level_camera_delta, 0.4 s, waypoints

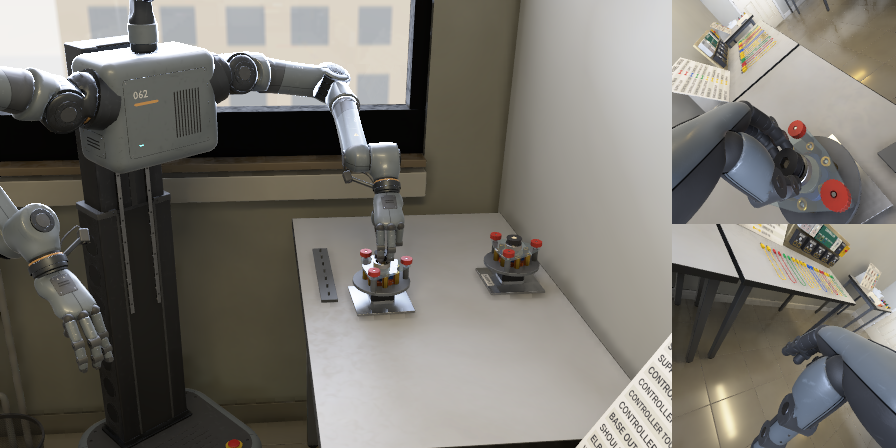R -431 725 1122, 0 100 0, 71 0 -71, 96, tips 17 -13 122, 29 106 123, 6 107 125, -18 107 121. L 118 754 1568, 1 100 -1, -12 1 99, 28, tips 16 -24 123, 26 -69 125, 6 -69 125, -13 -41 60. Base. Camera 883, 1 40 92, 100 -1 0

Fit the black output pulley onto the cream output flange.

R500500500t500500500i500500500 L500506500500500500485t501495499i500503499m500502500r500500500 B500500500
